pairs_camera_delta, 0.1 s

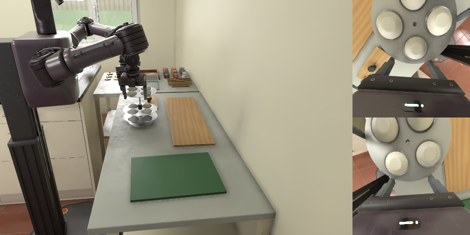R -206 -104 1267, 1 82 57, 100 4 -7, 91. L -261 -173 1413, 11 95 29, -74 27 -61, 90. Base. Camera 1474, 1 -91 -42

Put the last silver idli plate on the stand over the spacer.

R: position x=-2 y=-2 z=+3 rotation rx=+0.9 ry=-1.2 rz=-0.4 grip=-1 | L: position x=+1 y=+3 z=-4 rotation rx=-0.6 ry=+1.3 rz=+0.2 grip=-1 | base forward=+0 left=+0 turn_left=+0.0
